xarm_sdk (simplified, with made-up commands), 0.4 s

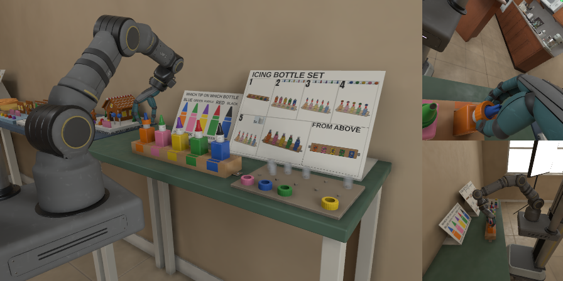R 395 269 116, 1 0 -100, -86 51 -1, 26, tips 12 19 104, 20 57 105, 6 58 105. Base. Camera -98 -661 329, 62 74 -28, 76 -65 -4
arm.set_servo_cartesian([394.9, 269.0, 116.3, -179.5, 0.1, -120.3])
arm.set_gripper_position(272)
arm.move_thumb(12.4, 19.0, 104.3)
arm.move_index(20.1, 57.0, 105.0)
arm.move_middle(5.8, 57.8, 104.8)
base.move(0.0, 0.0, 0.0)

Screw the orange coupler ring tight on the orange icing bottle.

arm.set_servo_cartesian([394.4, 269.2, 115.3, -179.9, 0.2, -177.3])
arm.set_gripper_position(118)
arm.move_thumb(14.1, 35.7, 99.8)
arm.move_index(19.0, 50.2, 103.5)
arm.move_middle(5.3, 51.4, 102.8)
base.move(0.0, -0.3, 0.0)
